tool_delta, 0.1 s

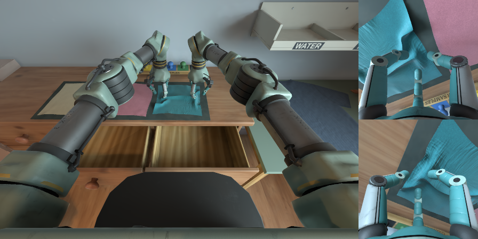R 95 469 560, 8 100 0, -100 8 2, 43, tips 0 -29 146, 26 15 146, -26 15 145. L -97 470 566, -7 100 -1, -100 -7 2, 44, tips 0 29 146, 26 -15 146, -27 -15 146. Base. Head 0 50. Camera 1389, 0 77 63, 100 0 0

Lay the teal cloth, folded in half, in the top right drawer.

R500500500500500500505t500497501i501501501m498501501 L500500500500500500504t500503501i501499501m499499501 B500500500
